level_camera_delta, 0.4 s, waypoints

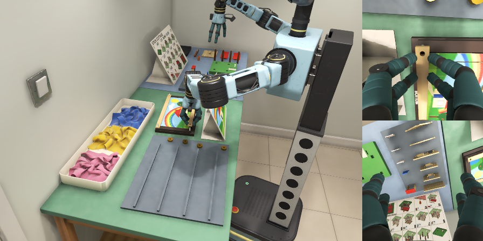R 218 477 1572, 0 100 0, -48 0 -88, 112, tips 19 -66 131, 19 66 131, -19 66 131, -19 -66 131. L 64 733 1096, 0 100 1, -99 0 15, 14, tips 19 15 130, 19 -16 131, -19 -15 131, -19 15 131. Base. Camera 798, 1 56 83, 100 -2 0

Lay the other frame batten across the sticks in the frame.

R500500499500500500500 L500506499500500500487t500486494i500525488m500525487r500475488 B500500500
